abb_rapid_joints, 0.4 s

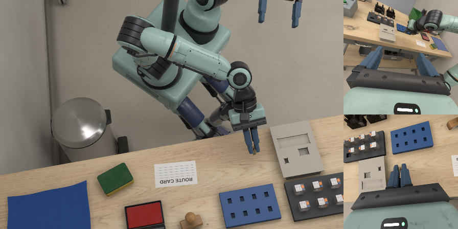R joints 3 -6 17 111 115 -54 86, 376 -285 91, 52 -41 -75, -68 -72 -8, 8. L joints -12 -29 1 123 47 48 112, 243 58 212, 43 -82 -38, -81 -54 25, 94. Torso joints 210. Camera 626 -860 1472, -33 34 -88, 81 58 -7
T_ROB_R: MoveAbsJ [2.6,-5.9,16.6,111.4,114.6,-53.6,85.8], vmax, fine, tool0;
T_ROB_R: g_MoveTo 8.4;
T_ROB_L: MoveAbsJ [-12.3,-28.7,0.7,123.5,47.3,47.9,112.3], vmax, fine, tool0;
T_ROB_L: g_MoveTo 94.0;
Set_torso [209.7];

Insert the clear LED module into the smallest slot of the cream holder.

T_ROB_R: MoveAbsJ [-1.3,9.2,20.2,97.7,107.3,-61.2,93.3], vmax, fine, tool0;
T_ROB_R: g_MoveTo 0.3;
T_ROB_L: MoveAbsJ [-12.4,-28.6,0.7,123.4,47.3,48.0,112.2], vmax, fine, tool0;
